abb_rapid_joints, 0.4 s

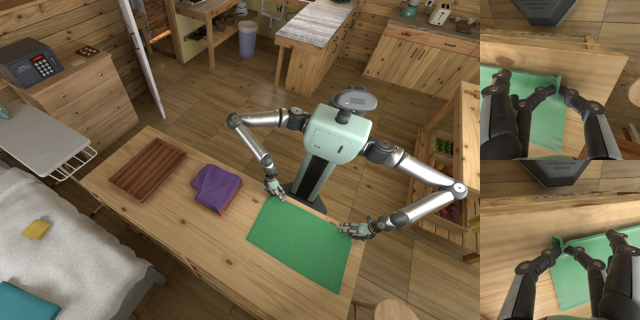R joints 97 58 -122 135 -52 -17 69, 371 -184 26, 11 25 -96, -1 97 25, 0, tips 0 -6 145, 23 78 145, 0 12 147, -23 88 141. L joints 97 85 -118 126 -59 -4 36, 377 339 26, 10 -25 -96, 4 97 -25, 0, tips 0 6 145, 23 -82 144, 0 -12 146, -23 -78 145. Torso joints 727. Base. Camera 1088 -38 1312, -53 -29 -80, -50 87 2
T_ROB_R: MoveAbsJ [96.9,58.3,-121.6,135.2,-52.5,-16.7,68.5], vmax, fine, tool0;
T_ROB_R: g_MoveTo 0.4;
T_ROB_R: Set_thumb [0.0,-6.1,145.1];
T_ROB_R: Set_index [23.0,77.7,144.6];
T_ROB_R: Set_middle [0.0,12.1,147.3];
T_ROB_R: Set_ring [-23.0,88.0,140.7];
T_ROB_L: MoveAbsJ [97.4,84.8,-118.3,125.9,-58.6,-3.6,35.6], vmax, fine, tool0;
T_ROB_L: g_MoveTo 0.0;
T_ROB_L: Set_thumb [0.0,5.6,145.0];
T_ROB_L: Set_index [23.0,-81.6,144.0];
T_ROB_L: Set_middle [0.0,-12.0,146.3];
T_ROB_L: Set_ring [-23.0,-77.9,144.8];
Set_torso [726.9];
Set_base [0.0,0.0,0.0];

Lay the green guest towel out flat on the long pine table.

T_ROB_R: MoveAbsJ [96.9,58.4,-121.7,135.2,-53.0,-16.7,68.6], vmax, fine, tool0;
T_ROB_R: g_MoveTo 23.6;
T_ROB_R: Set_thumb [0.0,-26.1,144.4];
T_ROB_R: Set_index [23.0,96.9,134.0];
T_ROB_R: Set_middle [0.0,24.8,145.8];
T_ROB_R: Set_ring [-23.0,100.6,130.5];
T_ROB_L: MoveAbsJ [97.5,84.9,-118.2,125.8,-59.0,-3.8,35.5], vmax, fine, tool0;
T_ROB_L: g_MoveTo 23.5;
T_ROB_L: Set_thumb [0.0,24.6,144.9];
T_ROB_L: Set_index [23.0,-97.9,133.9];
T_ROB_L: Set_middle [0.0,-24.8,146.3];
T_ROB_L: Set_ring [-23.0,-97.1,133.3];
Set_base [-0.1,-0.2,0.0];
